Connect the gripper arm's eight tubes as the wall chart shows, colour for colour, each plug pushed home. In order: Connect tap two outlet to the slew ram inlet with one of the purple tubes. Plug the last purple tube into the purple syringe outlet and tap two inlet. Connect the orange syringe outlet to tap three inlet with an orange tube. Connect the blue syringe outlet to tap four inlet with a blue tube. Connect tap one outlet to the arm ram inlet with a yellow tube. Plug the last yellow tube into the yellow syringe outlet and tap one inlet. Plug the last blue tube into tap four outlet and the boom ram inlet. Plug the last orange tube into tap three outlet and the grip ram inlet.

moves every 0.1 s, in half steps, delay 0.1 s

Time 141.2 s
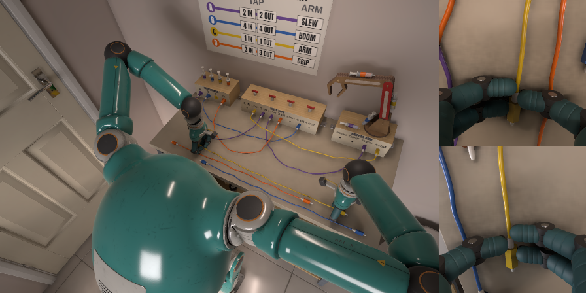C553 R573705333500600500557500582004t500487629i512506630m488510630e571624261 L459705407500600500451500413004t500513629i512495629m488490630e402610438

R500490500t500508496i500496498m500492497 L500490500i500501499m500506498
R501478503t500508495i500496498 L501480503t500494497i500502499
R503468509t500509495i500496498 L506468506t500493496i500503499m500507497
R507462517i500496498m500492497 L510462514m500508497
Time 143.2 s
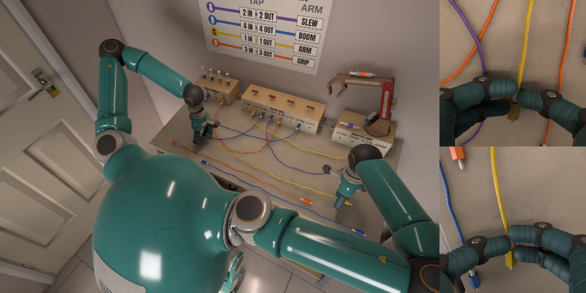C553 R575696338500600500557500582000t500490629i512504630m488508631e572623264 L462696411500600500451500413002t500512630i512496629m488490631e399607437

R457480556499462497500t500513492i500491495 L503486537501528498500e480498496
R440484578499458497500t500513491m500487493 L503486543501536498500e477502499
R430490589499458497500t500514491 L503488545501540498500
R427494593499460497500i500490494m500486492 L503492545500542500500
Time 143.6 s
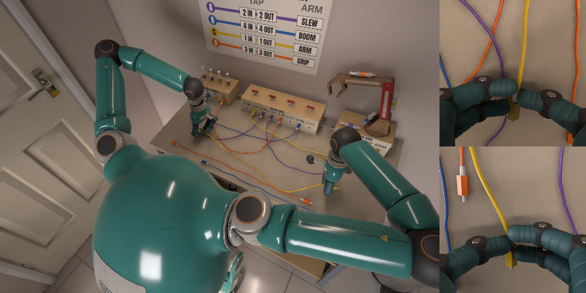C553 R565692351502600500532500595000t500490630i512504630m488508632e578623276 L463693419501600500433501426002t500512630i512496629m488490631e395607436

R428496591500462500500t500515490e518484625 L503496543501542498500
R428496591500462500500m500486491e507482624 L504496541501540498500
R428496591501462498500t500515489i500489494m500485491e496486627 L502496540501540498500
R427498593499462497500t500516489e488490626 L502496540501542498500
